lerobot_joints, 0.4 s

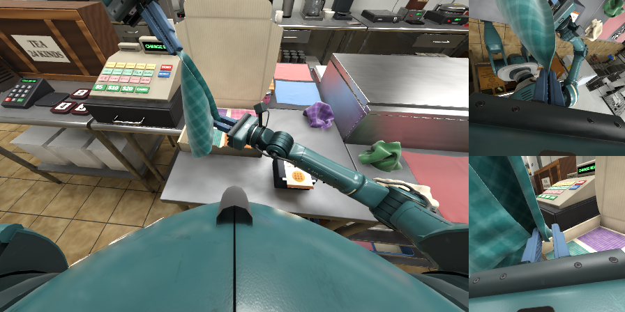R joints 38 31 -59 107 -137 10 6, 495 56 177, 51 86 -1, 86 -51 0, 18. L joints 132 29 -126 70 -11 96 34, 449 115 392, -40 -53 -75, 13 -84 52, 2. Torso joints 435. Base. Head 0 52. Camera 104 0 496, 62 0 -79, 0 -100 0
{"right_j1.pos": 38.3, "right_j2.pos": 31.0, "right_j3.pos": -59.4, "right_j4.pos": 107.1, "right_j5.pos": -137.4, "right_j6.pos": 10.1, "right_j7.pos": 5.9, "right_grip.pos": 17, "left_j1.pos": 131.6, "left_j2.pos": 28.6, "left_j3.pos": -125.8, "left_j4.pos": 70.2, "left_j5.pos": -11.0, "left_j6.pos": 95.9, "left_j7.pos": 33.6, "left_grip.pos": 2, "t1.pos": 435.3, "forward.pos": 0.0, "left.pos": 0.0, "turn_left.pos": 0.0, "pan.pos": 0.0, "tilt.pos": 52.0}

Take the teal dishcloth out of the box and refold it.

{"right_j1.pos": 38.3, "right_j2.pos": 31.0, "right_j3.pos": -59.4, "right_j4.pos": 107.1, "right_j5.pos": -137.4, "right_j6.pos": 10.0, "right_j7.pos": 5.9, "right_grip.pos": 0, "left_j1.pos": 131.6, "left_j2.pos": 28.6, "left_j3.pos": -125.8, "left_j4.pos": 70.2, "left_j5.pos": -11.0, "left_j6.pos": 95.9, "left_j7.pos": 33.6, "left_grip.pos": 0, "t1.pos": 435.3, "forward.pos": -0.2, "left.pos": 0.0, "turn_left.pos": 0.0, "pan.pos": -0.1, "tilt.pos": 51.9}
